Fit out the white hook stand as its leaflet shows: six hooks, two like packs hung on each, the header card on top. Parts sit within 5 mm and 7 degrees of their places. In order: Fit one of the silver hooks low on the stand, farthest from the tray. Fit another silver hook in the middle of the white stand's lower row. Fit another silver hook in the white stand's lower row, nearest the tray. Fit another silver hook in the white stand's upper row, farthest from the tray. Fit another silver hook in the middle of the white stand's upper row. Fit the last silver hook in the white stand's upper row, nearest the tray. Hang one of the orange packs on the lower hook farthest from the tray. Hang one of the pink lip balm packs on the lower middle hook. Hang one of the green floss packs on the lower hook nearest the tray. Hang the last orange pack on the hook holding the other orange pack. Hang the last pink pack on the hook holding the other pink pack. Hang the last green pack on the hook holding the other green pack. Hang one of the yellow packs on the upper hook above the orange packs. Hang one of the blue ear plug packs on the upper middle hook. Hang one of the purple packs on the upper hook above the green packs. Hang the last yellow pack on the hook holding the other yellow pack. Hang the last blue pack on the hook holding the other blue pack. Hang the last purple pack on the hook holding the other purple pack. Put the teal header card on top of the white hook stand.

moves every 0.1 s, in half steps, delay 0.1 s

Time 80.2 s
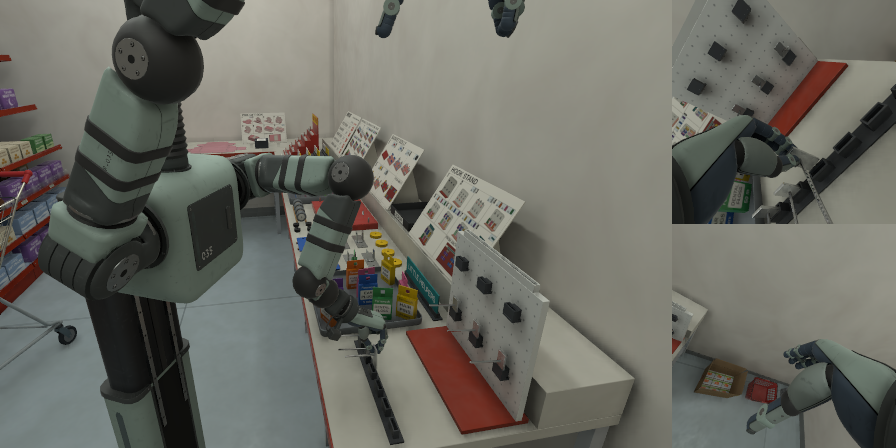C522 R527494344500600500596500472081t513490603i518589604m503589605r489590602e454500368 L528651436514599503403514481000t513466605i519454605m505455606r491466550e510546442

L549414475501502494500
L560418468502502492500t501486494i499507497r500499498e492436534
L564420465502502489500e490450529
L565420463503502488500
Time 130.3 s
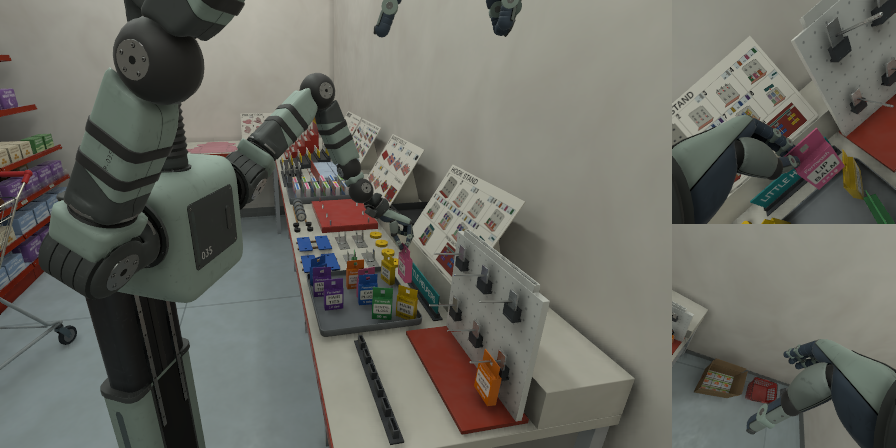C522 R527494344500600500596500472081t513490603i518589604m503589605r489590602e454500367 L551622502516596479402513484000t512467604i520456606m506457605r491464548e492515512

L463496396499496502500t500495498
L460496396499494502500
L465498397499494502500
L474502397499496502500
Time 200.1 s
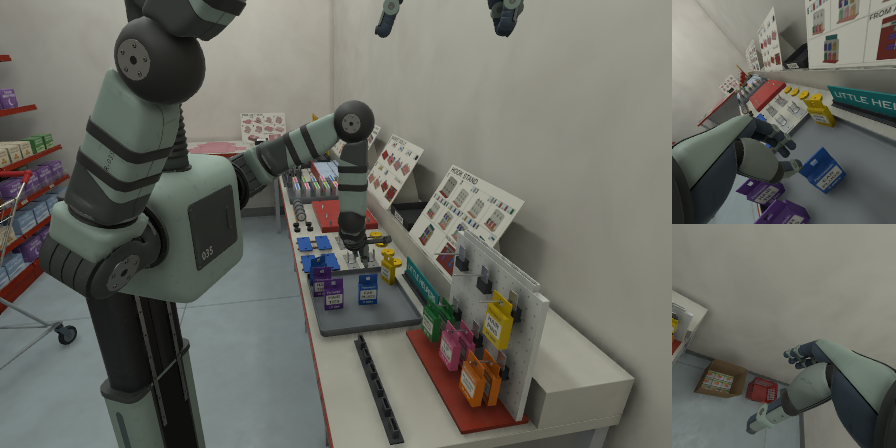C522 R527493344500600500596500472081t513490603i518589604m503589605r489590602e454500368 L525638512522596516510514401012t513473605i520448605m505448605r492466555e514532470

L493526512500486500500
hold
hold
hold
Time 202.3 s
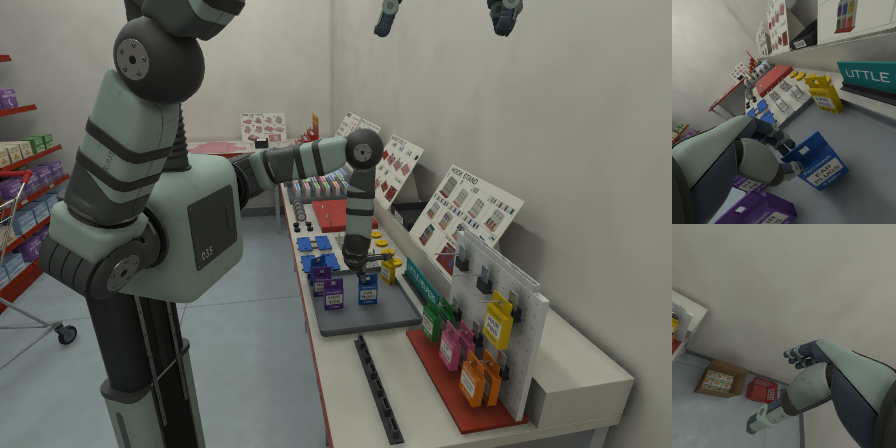C522 R527493344500600500596500472081t513490603i518589604m503589605r489590602e454500368 L524652513520596517517514402018t512476605i520446605m505445605r492466555e518545470

Lt500494500
Lt500494500i500505500m500505500
L497498501t500495500i500505500m500505500
Lt500495500i500505500m500505500
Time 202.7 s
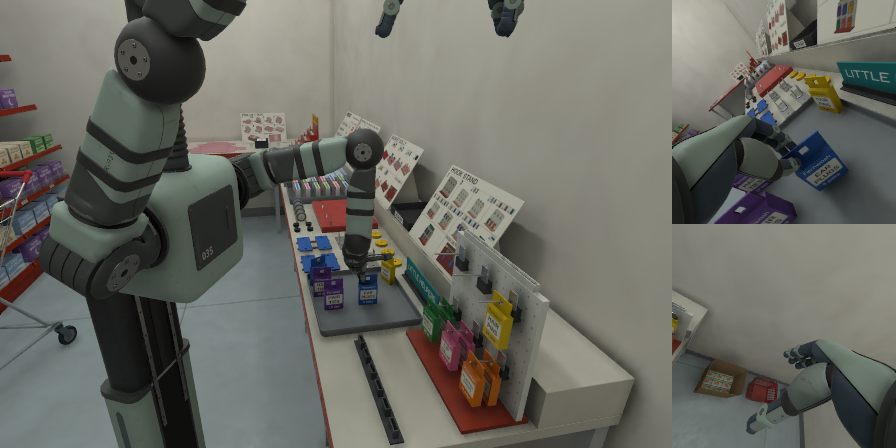C522 R527494344500600500596500472081t513490603i518589604m503589605r489590602e454500368 L525652513520596517517514402005t513469605i520452605m505451605r492466555e518545470

Lt500495500i499506500m500505500
Lt500497499i499502499m500501499
Lt501492497i499503498m499503498r500500499
Lt501487494i498506496m499505496r500500497
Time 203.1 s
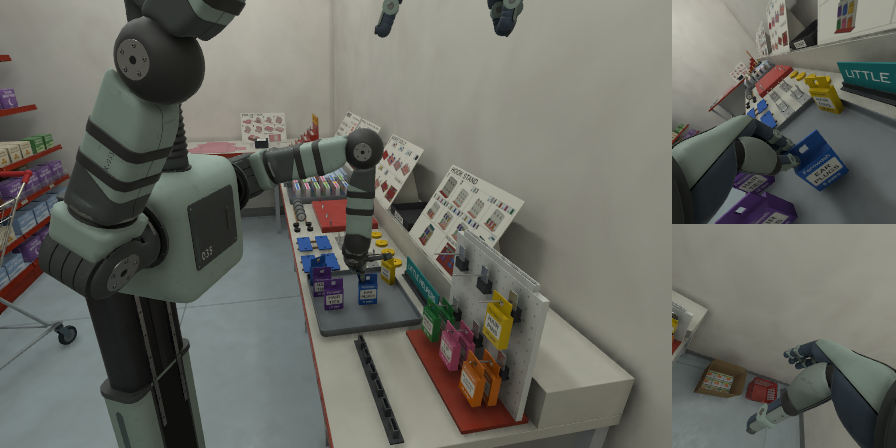C522 R527493344500600500596500472081t513490603i518589604m503589605r489590602e454500368 L524651513520596517517514402000t512467605i520456606m506454605r492466555e518545470

Lt502484493i499504497m499506497
L498494499t502486495i499505497m500507497
L498476499t502489496m500505498r500500498
L497452501t501491497i499506498m500505498r500500498
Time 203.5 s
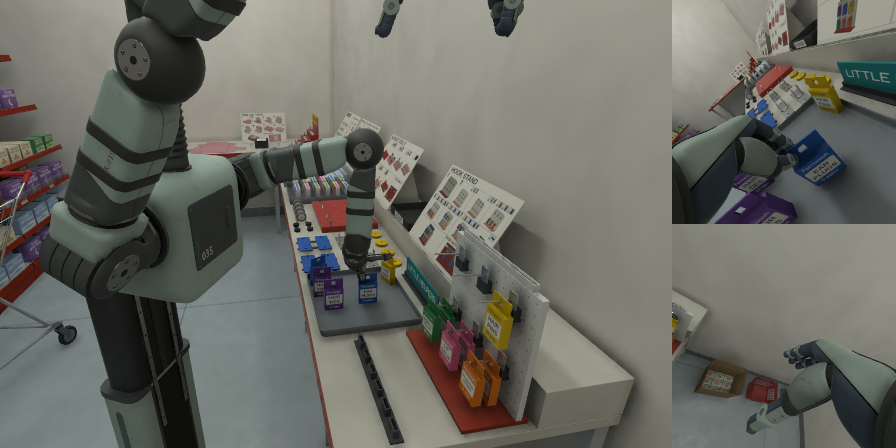C522 R527494344500600500596500472081t513490603i518589604m503589605r489590602e454500368 L524651513520596517517514402000t512465604i520455605m505455605r492466552e518543470

L497426501t501492497i499505498r500500498
L497408501t501492498m500504499r500500498
L499396497500502500500t501493498i499504499r500499498
L503396490500506500500
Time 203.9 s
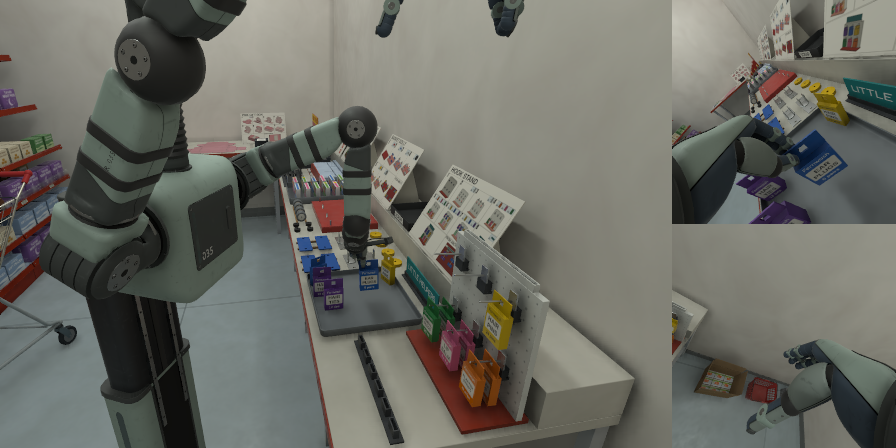C522 R527493344500600500596500472081t513490603i518589604m503589605r489590602e454500368 L525634513520596517517514402000t513466605i520456605m506454605r492466550e510525473

L515416465498524499500m499504498r500499499
L530442439498544499500
L540456426500554500500
L542460423500556500500
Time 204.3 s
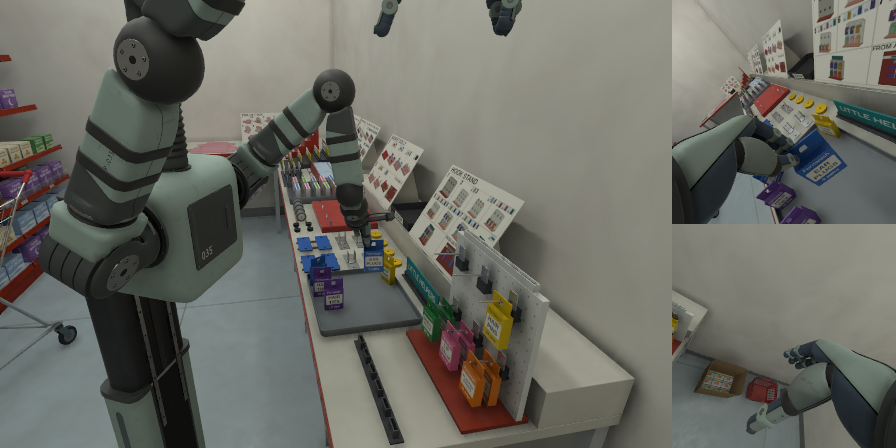C522 R527493344500600500596500472081t513490603i518589604m503589605r489590602e455500367 L529618504524596511495513401000t513466605i520455606m505455605r492465548e499511468

L540462422498556499500t500493498m500503499r500500501
L541464424497556498500
L542466423497556498500e470474515
L542470423498556499500
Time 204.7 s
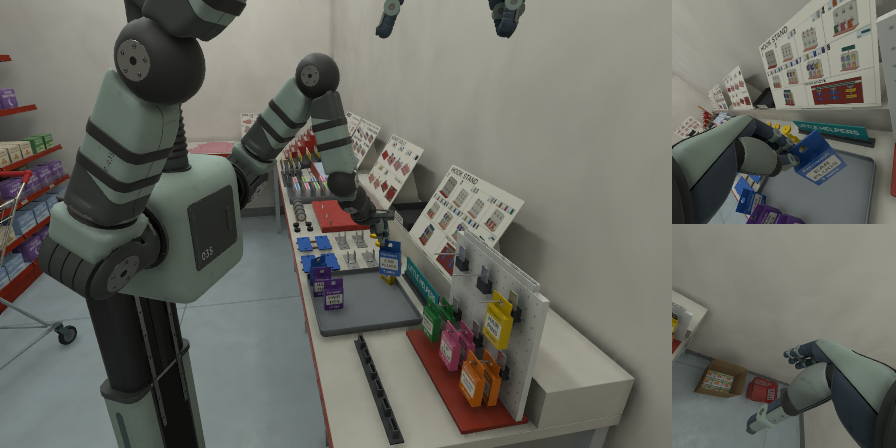C522 R527494344500600500596500472081t513490603i518589604m503589605r489590602e455500367 L539610487526596500455512412000t512466605i520456606m505455606r492465549e491505467

L543478421497552501500
L544484419497546501500
L544488419498542499500
L543492421498538499500
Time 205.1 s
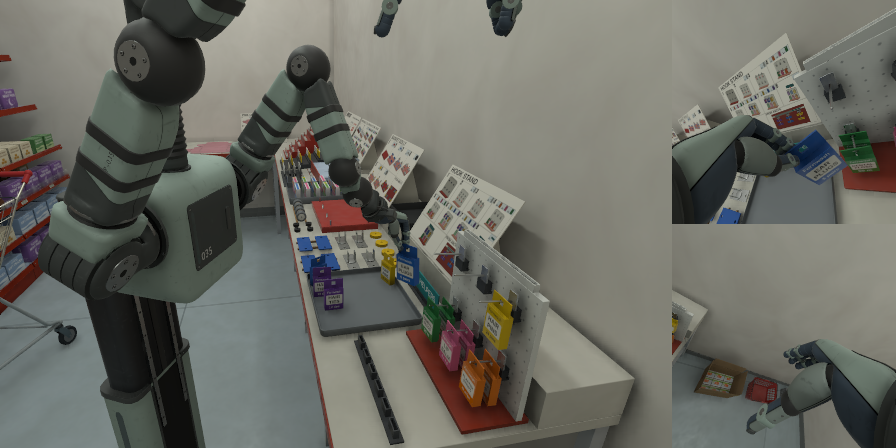C522 R527494344500600500596500472081t513490603i518589604m503589605r489590602e455500367 L549606469524597490426511434000t512466605i520456606m505454606r492465549e489503470

L540494422498538499500
L538494425497536501500
L540492426497536501500
L537492431498534499500
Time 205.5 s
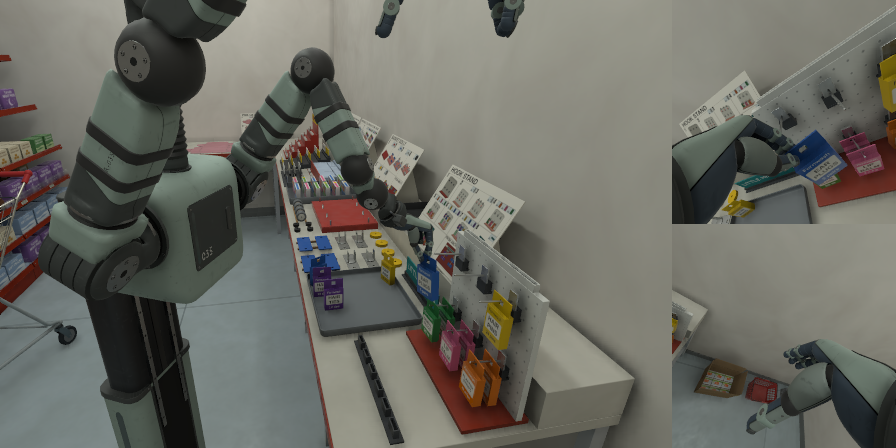C522 R527494344500600500596500472081t513490603i518589604m503589605r489590602e455500367 L558605453520596483411510456000t512466605i520456606m505454606r492465549e492505470

L530494444498528499500
L521496459498520499500
L510498478500512500500
L501498494
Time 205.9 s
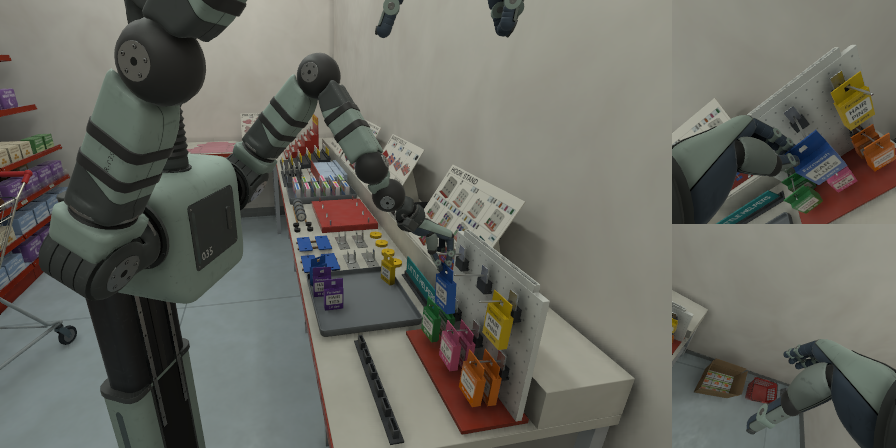C522 R527494344500600500596500472081t513490603i518589604m503589605r489590602e455500367 L564604441516596479404511474000t512466605i520456606m505454606r492465549e494507470

Lt501493498
hold
hold
hold
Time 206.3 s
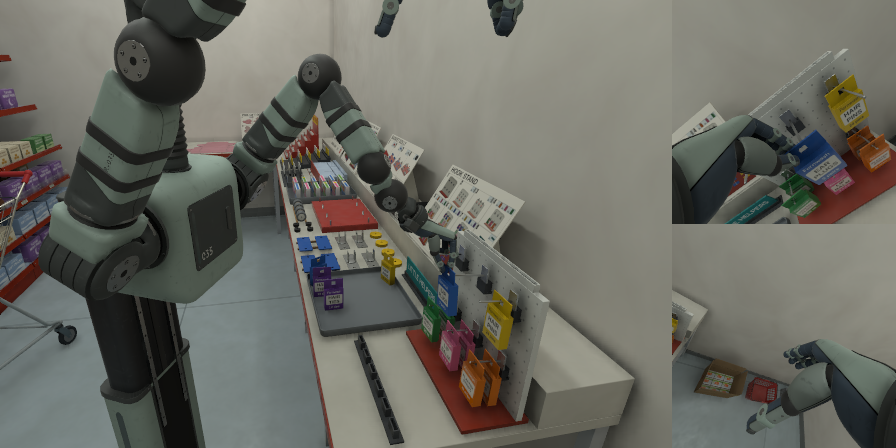C522 R527493344500600500596500472081t513490603i518589604m503589605r489590602e455500367 L564604441516596479404511474000t513466605i520456606m505454606r492465549e494507470

L503502499507498495500
L510506499514496492500
L525506501511496493500
L541506505505498496500
